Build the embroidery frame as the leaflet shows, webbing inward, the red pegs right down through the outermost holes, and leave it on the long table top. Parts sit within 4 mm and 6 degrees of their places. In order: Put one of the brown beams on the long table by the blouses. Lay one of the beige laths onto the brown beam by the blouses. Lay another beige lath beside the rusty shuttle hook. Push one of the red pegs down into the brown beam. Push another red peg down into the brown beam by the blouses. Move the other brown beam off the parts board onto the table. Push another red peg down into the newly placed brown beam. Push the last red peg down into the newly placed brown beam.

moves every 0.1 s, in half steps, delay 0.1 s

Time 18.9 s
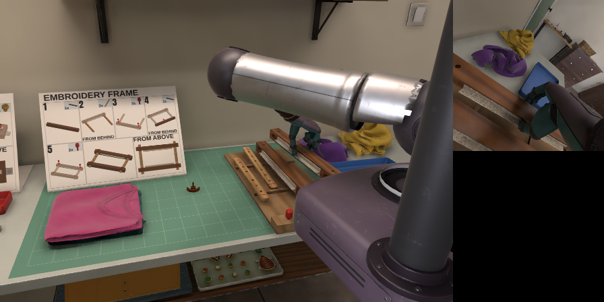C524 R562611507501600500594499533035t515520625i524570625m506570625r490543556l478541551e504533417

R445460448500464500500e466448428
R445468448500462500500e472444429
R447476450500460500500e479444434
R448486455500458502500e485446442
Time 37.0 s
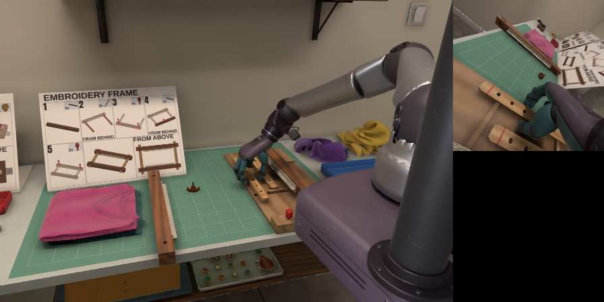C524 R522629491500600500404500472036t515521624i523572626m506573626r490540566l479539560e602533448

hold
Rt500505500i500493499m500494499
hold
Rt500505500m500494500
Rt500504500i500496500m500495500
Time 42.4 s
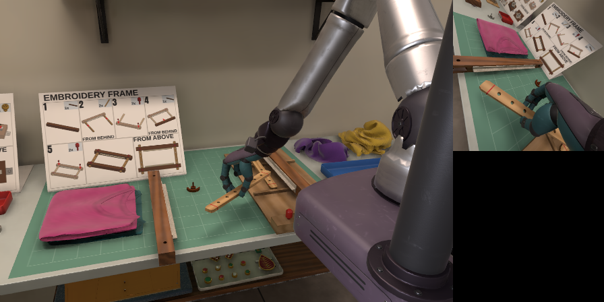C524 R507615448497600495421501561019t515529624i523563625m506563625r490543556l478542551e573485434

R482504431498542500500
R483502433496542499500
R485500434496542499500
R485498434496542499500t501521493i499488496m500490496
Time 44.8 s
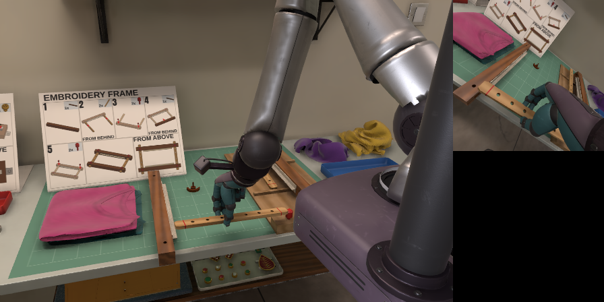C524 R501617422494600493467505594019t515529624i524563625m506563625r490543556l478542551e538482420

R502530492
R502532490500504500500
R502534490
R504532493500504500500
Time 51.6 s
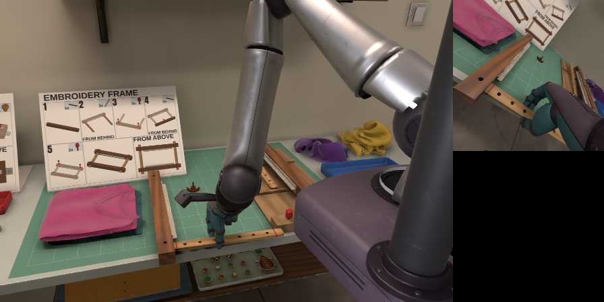C524 R496630419499600499476501597019t515529624i523563625m506563625r490543556l478542551e523497422

R490496498
R490498498
R490498498
R491498496
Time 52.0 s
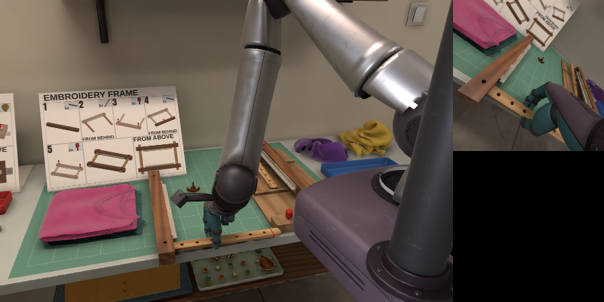C524 R494630418499600499476501597019t515529624i523562625m506563625r490543556l478542551e522497421

R493498496500502500500
hold
R498498498
hold
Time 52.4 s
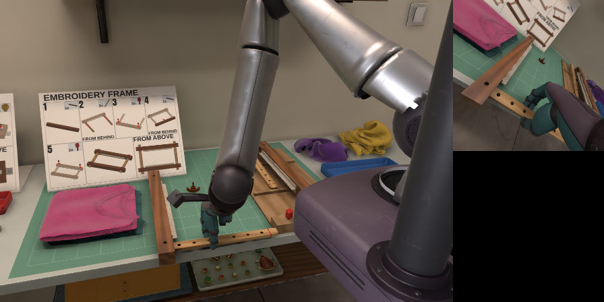C524 R493630418499600499477501597019t515529624i523562625m506563625r490543556l478542551e521497420

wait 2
R500498498
R498498500
R495496497
R493498496
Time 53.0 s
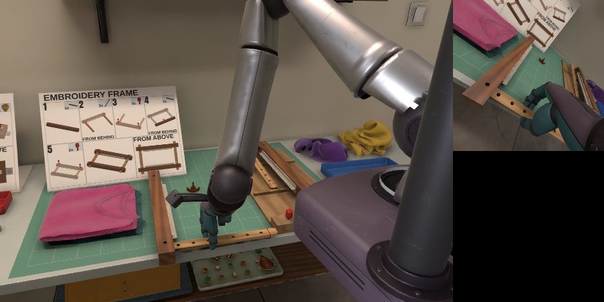C524 R492630418499600499477501597019t515529624i523562625m506563625r490543556l478542551e521497420

R491498496
R488498498
R488498498
R489498496
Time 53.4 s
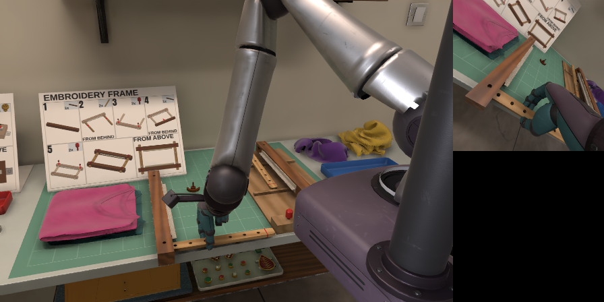C524 R491630417500600499477501597019t515529624i523562625m506563625r490543556l478542551e520497420

R489500494
R491500494
R491500494
R491500496
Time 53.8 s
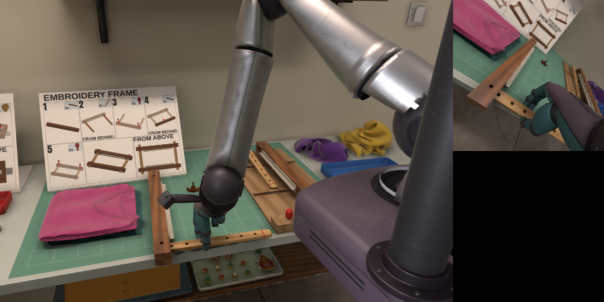C524 R489630417500600499477501597019t515529624i523562625m506563625r490543556l478542551e519497419

R489498496
R489496496
R491496496
R493496496
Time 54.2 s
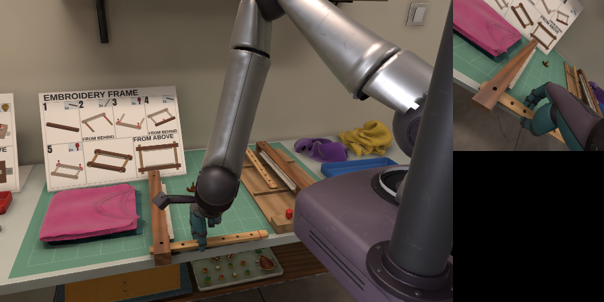C524 R487630416500600499477501597019t515529624i523562625m506563625r490543556l478542551e519498418

hold
hold
hold
hold
hold
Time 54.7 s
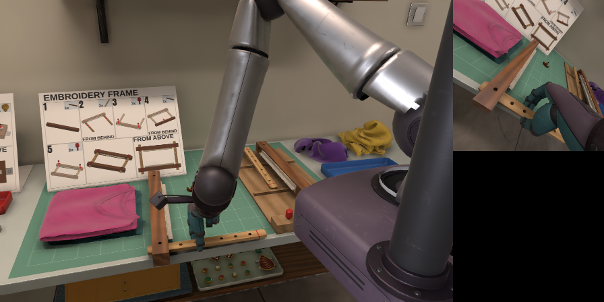C524 R486630416499600499477501597019t515529624i523562625m506563625r490543556l478542551e518497418

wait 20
R500500500
hold
R498500498
R498500498
hold
R498500498
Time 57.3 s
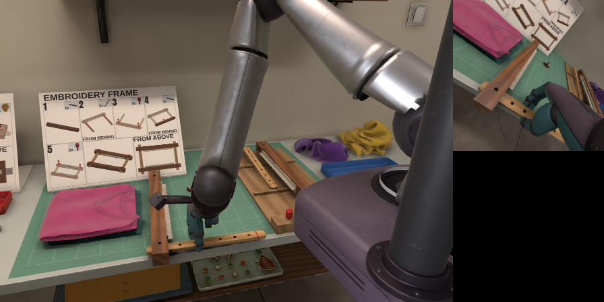C524 R485630416499600499477501597019t515529624i523562625m506563625r490543556l478542551e518498418

Ri499489497m499489495
R500498498500502500500
R500498498
hold
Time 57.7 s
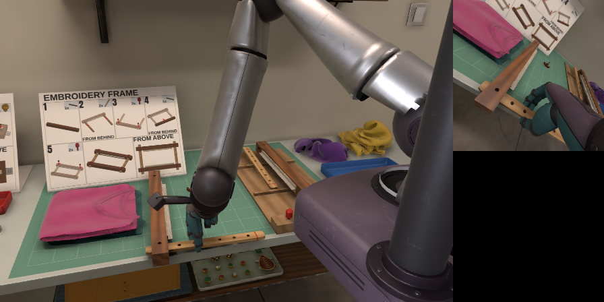C524 R485630416499600499477501597019t515529624i524562625m505563625r490543556l478542551e518498418

R500498498
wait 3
R500498500
hold
R498498498
R496498497
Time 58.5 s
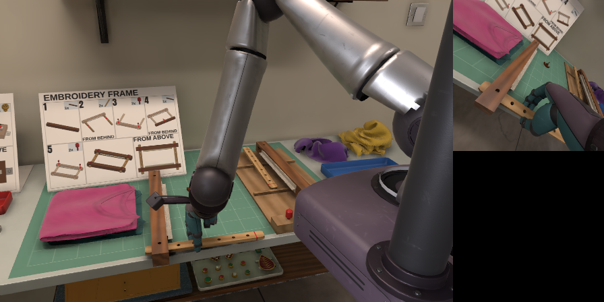C524 R484630416500600499477501597019t515529624i524562625m505563625r490543556l478542551e517498417

R495498497502500500500
R495498497
R495500497
hold
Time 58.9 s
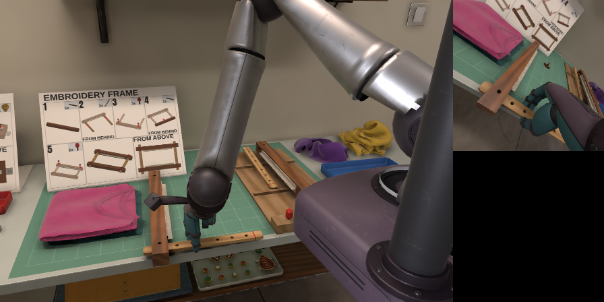C524 R483630415499600499477500597019t515529624i524562625m505563625r490543556l478542551e517498417

hold
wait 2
R500498498
R498500498
hold
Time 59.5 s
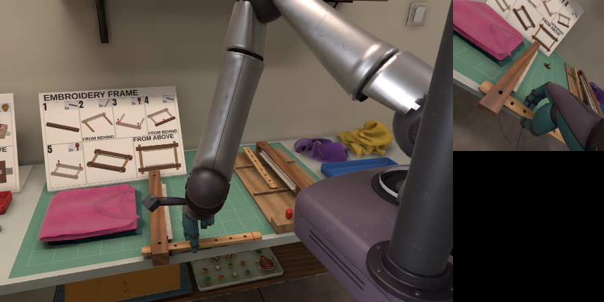C524 R483630415499600500477500597019t515529624i524562625m505563625r490543556l478542551e516499417

hold
hold
Rt503517495i499491497m500492497
Rt501506499i500497499m500497499
Rt500499500i500501500m500501500
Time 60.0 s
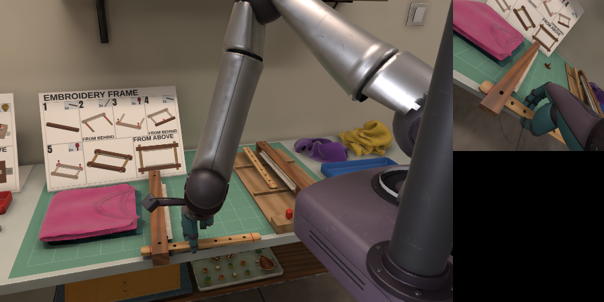C524 R482631415499600500477500597019t515529624i524562625m505563625r490543556l478542551e516499417

Rt500497500i500503500m500503500
Rt500496500i500505500m500505500
Rt500493500i500510500m500509500r500498504l500498504
Rt500495500i500507500m500507500l500499503
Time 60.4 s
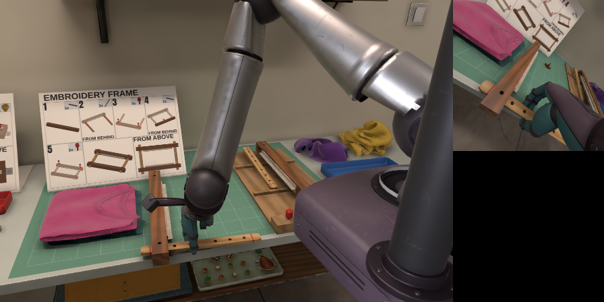C524 R482631415499600500477500597027t515525625i524566625m505566625r490543556l478542551e516499417

Rt500498500m501504500r500498507l501498506
hold
Rr500500503l500500503
Rr500500502l500500502
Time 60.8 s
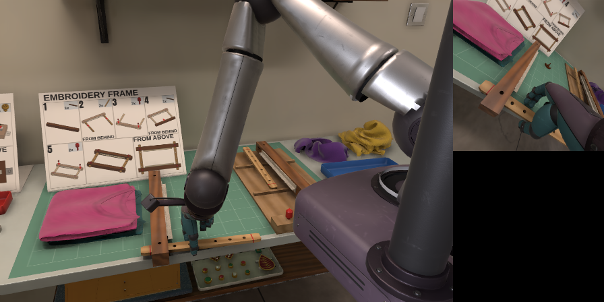C524 R482631415499600500477500597036t515522625i524572625m506572625r490541563l479539557e516499417

Rr500500502l500500502
Rr500500502
Rr500500502
Rr500499501
Rr500499501
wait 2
R502494500
R502488498
R502480498
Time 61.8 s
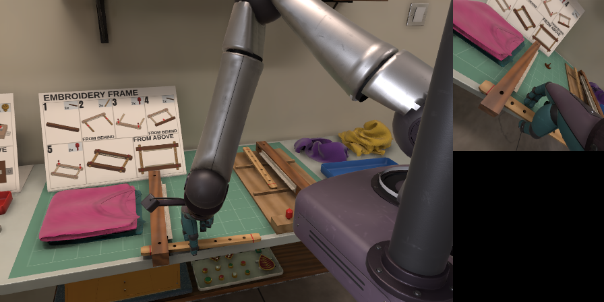C524 R482630415500600500477500597036t515522625i524572625m506572625r490540566l478539559e516499417

R503476496
R502470498
R502468498
R502472500
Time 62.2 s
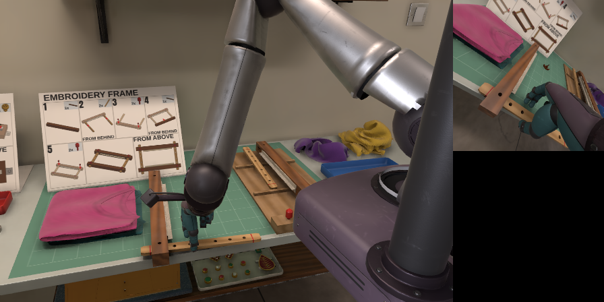C524 R482627415499600500477500597036t515522625i524572625m506572625r490540566l478539559e518496416

R502476500
hold
hold
hold
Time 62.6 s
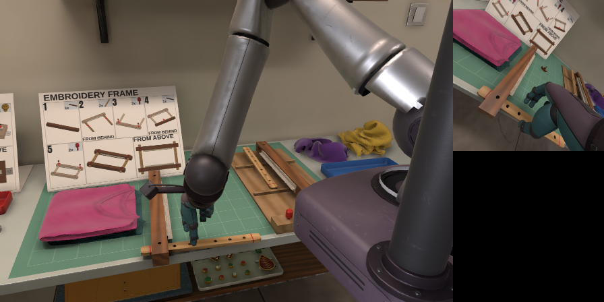C524 R482623415499600500477500597036t515522625i524572625m506572625r490540566l478539559e520492415

hold
R508490512500494500500t500502500i500499500
R515480526500486500500t501507499i499497499m500497499r500500499
R525468546500476500500t500501500i500499500m500499500r500501500
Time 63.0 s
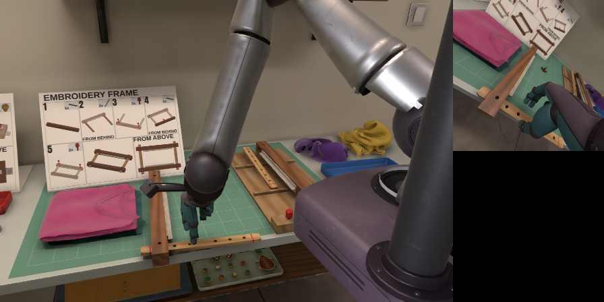C524 R482623416500600500476500597035t515523625i524572625m506572625r490540566l478539559e520492415

R532460562500466500500t501506499i500497500m500497500r500500499
R540458574502460500500t500498500i500500501m500500501r500500501
R543462580502458500500
R546472585502458500500
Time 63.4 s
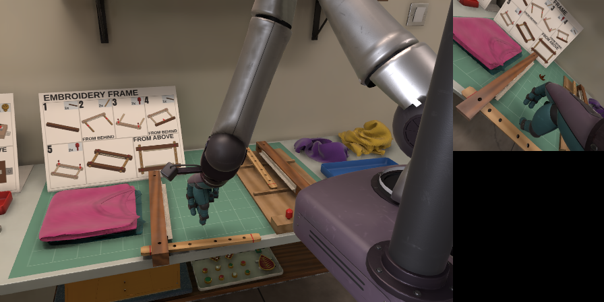C524 R487617426500600500459500591029t515526624i524570626m506570625r490540566l478539559e530485417

R545482587502458500500e592482539
R545488587502458498500e595494546
R545492587502458498500e596502548
R547494587502458500500e602508548
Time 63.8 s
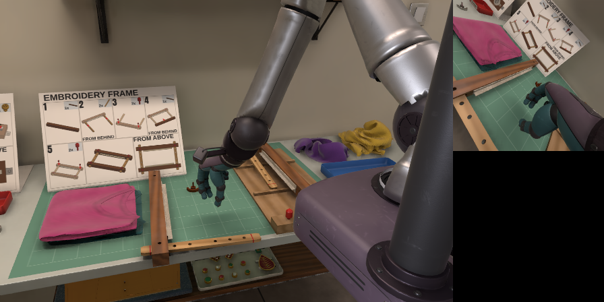C524 R494614440500600501439499579031t515524624i523570626m506570626r490540566l478539559e544480423

R551496588502458500500e611514547
R553496589502458500500e617522547
R552496586502456498500e621528545
R550496586502456498500
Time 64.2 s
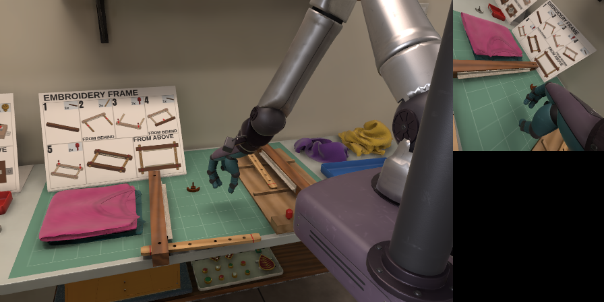C524 R501613454500600502422499562031t515524624i523570626m506570626r490540566l478539559e561482430

R550498586502458500500
R549498588502458500500
R546498591502458500500
R546496591502458500500
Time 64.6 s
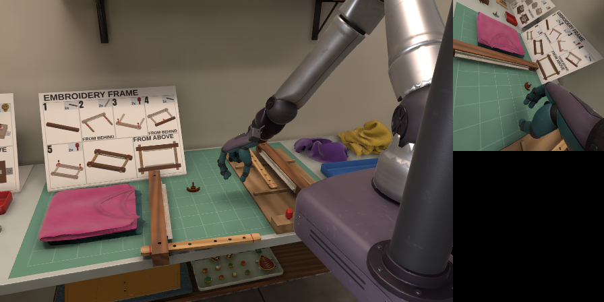C524 R508613468500600503409499542031t515524624i523570626m506570626r490540566l478539559e580489436

R545496591502458500500
R547498587502458500500
R547502587502458500500
R548504585502458500500
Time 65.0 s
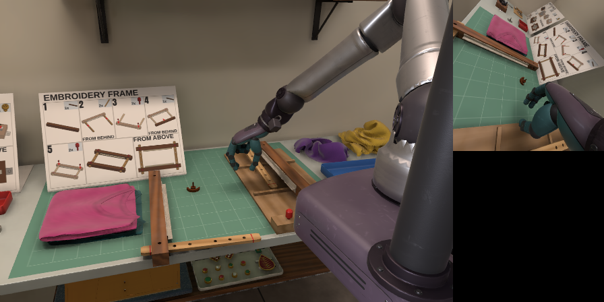C524 R515613482500600504402499519031t515524624i523570626m506570626r490540566l478539559e596501441

R546504583502458500500
R545504581502458498500
R541508580502458498500
R535520577502462498500
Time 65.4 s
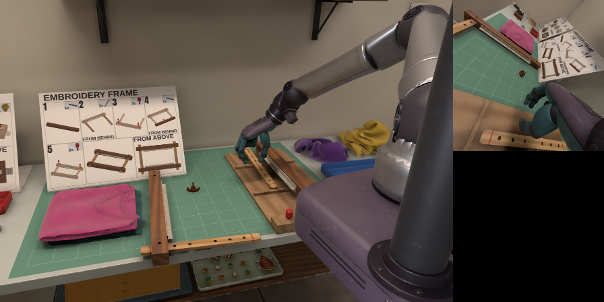C524 R523614496499600505400499496031t515524624i523570626m506570626r490540566l478539559e603515444

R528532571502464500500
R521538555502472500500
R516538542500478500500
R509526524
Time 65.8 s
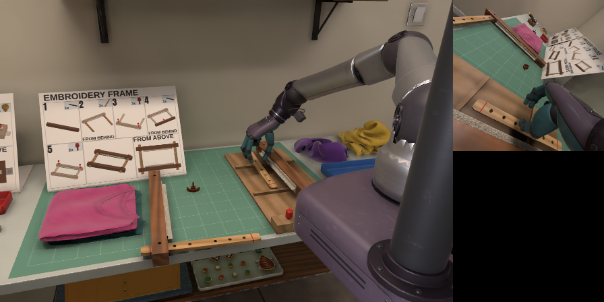C524 R527619507498600506403499477031t515524624i523570626m506570626r490540566l478539559e600528448

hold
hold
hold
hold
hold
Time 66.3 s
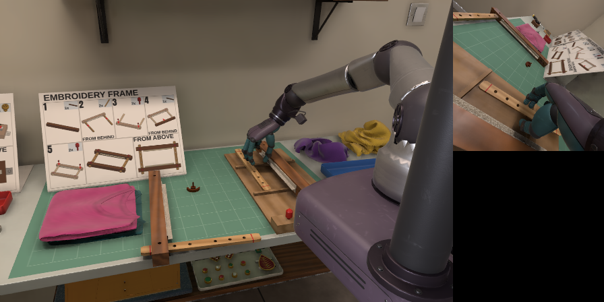C524 R528621510498600505404500473031t515524624i523570626m506570626r490540566l478539559e596533450

hold
R498498498
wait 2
R497498495
R495500495502498500500
R493502493
R491506492502496500500
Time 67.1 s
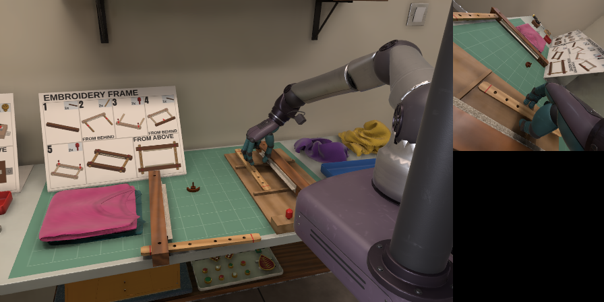C524 R528621510498600506404500473031t515524624i523570626m506570626r490540566l478539559e596533450

R490508490
R488510489500496500500
R488510487
R488510487500496500500
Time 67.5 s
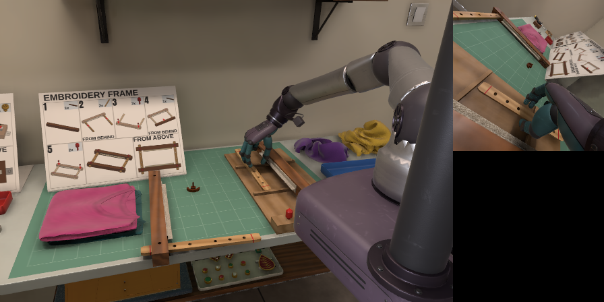C524 R526623508498600506404500471031t515524624i523570626m506570626r490540566l478539559e596533450

R490510490
R491512492
R495514493
R497516495
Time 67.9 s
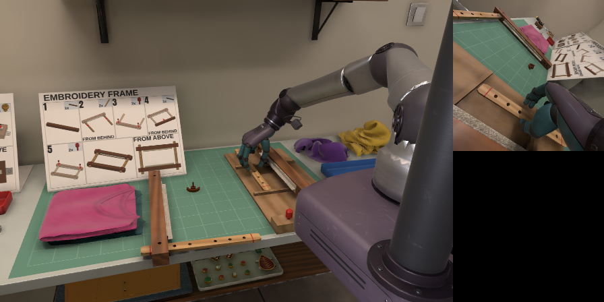C524 R524625507498600506405500469031t515524624i523570626m506570626r490540566l478539559e595534450

R498518498
R498518498
R500516500
R500512500
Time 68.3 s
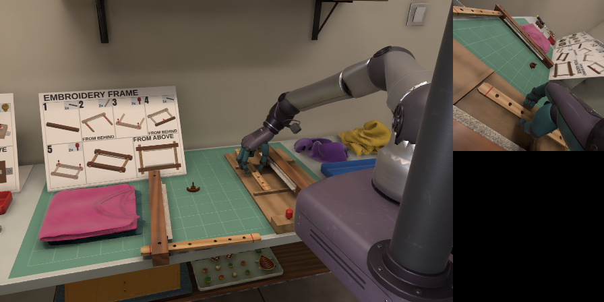C524 R524628507498600506405500469031t515524624i523570626m506570626r490540566l478539559e594536451

R500508500
hold
hold
hold
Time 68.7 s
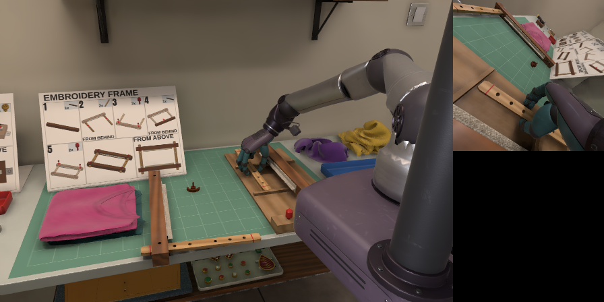C524 R524630507498600506405500469031t515524624i523570626m506570626r490540566l478539559e594537451

hold
Rt500504500i500493499m500494499
hold
Rt500504500
Rt500504500i500495500m500495500
Rt500499500i500501500
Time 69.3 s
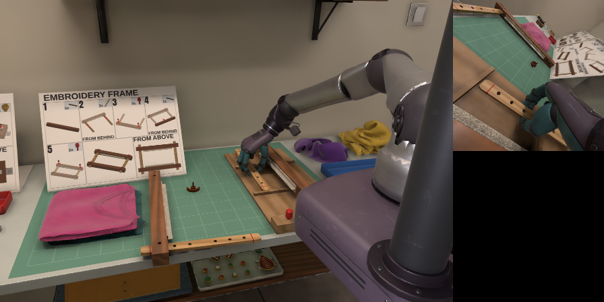C524 R524630507498600506405500469023t515527624i524564625m506565625r490540566l478539559e593537451

Rm500498500
Rt500509498i499497499m500498499r500500499
Rt501519495i499492498m499494497r500500497l501500497
Rt502525492i499488497m499491496
Rt502522493r500500497
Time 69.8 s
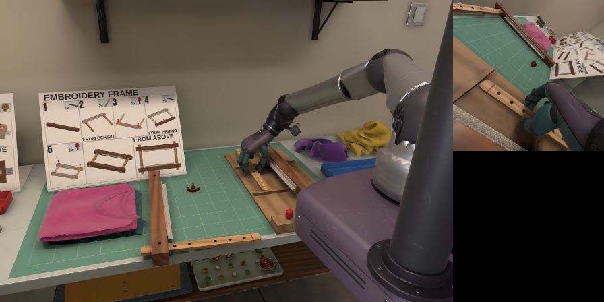C524 R524630507498600506405500469020t515528624i523564625m506563625r490540565l479539559e593537451

Ri498488496m500489495r500500497l501500498
Ri498488496r500500497l500500498
Rr500500497l500500498
Rt502522493r500500497l500500498
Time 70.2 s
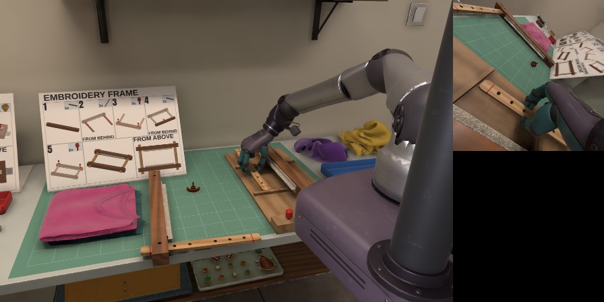C524 R524630507498600506405500469019t515529624i523563625m507563625r490540561l479540555e594537451

hold
Rm499490496r500501497l500501498
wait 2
R500494498r499501499l500501499
R500490498
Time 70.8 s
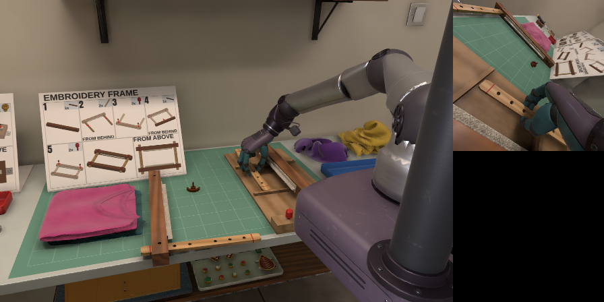C524 R524630507498600506405500469019t515529624i524563625m506563625r490541557l479540552e593537451

R498482498
R498476498r500501499l500501499
R498474498498500500500
R500474498496500499500
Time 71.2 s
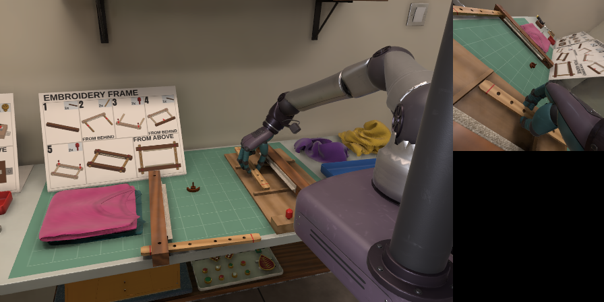C524 R523627507498600506405500469019t515529624i524563625m506563625r490542556l478542551e594536451

R499474496494502499500
R499472496494502499500
R497472495494502499500
R497472495494502499500
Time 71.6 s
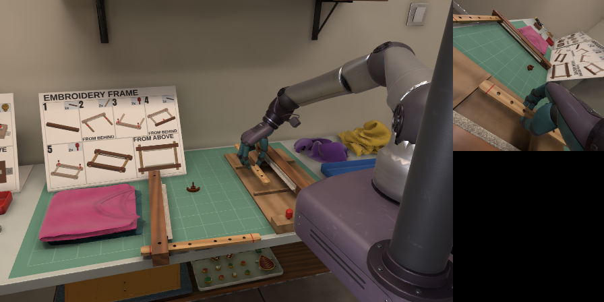C524 R523623507498600503405499470019t515529624i524563625m506563625r490542556l478542551e593534451

R497476495495502497500
R497482495495502497500
R499488496
R498492498498500500500
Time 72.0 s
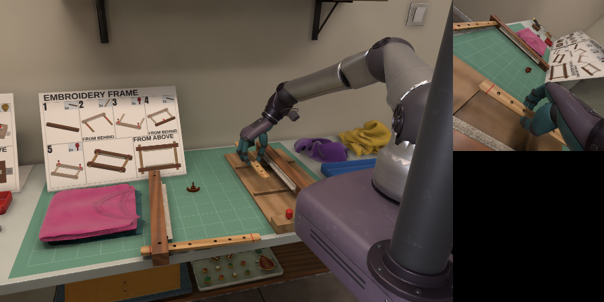C524 R523620506500600500404500471019t515529624i524563625m506563625r490542556l478542551e592531451

R500496498
hold
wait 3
R495492495500506500500
R488486489500514500500
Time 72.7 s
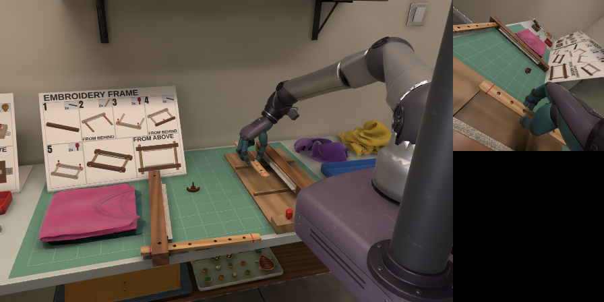C524 R523619506500600499404500471019t515529624i524563625m506563625r490542556l478542551e592531451

R477480485500526500500
R467478481500536500500
R459478481500542500500
R458482485500544500500
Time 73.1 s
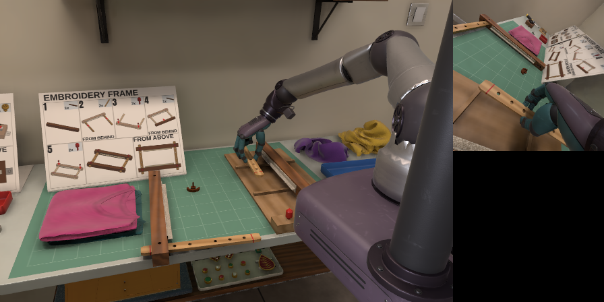C524 R520617504500600499402500482019t515529624i524563625m506563625r490542556l478542551e594527450

R459488490500544500500
R463494492500544500500
R462498494500544500500
R464500495502544500500
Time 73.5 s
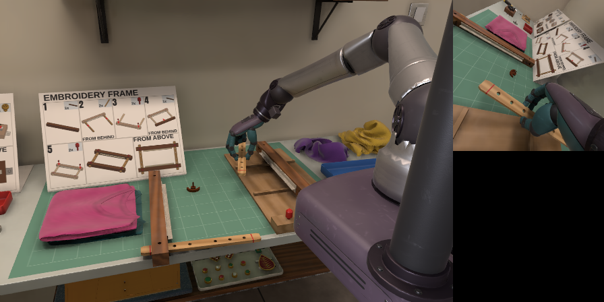C524 R513615502500600499400500507019t515529624i524563625m506563625r490542556l478542551e592519449

R464500495502544500500
R463500492500544500500
R463498492500544500500
R462498494500544498500
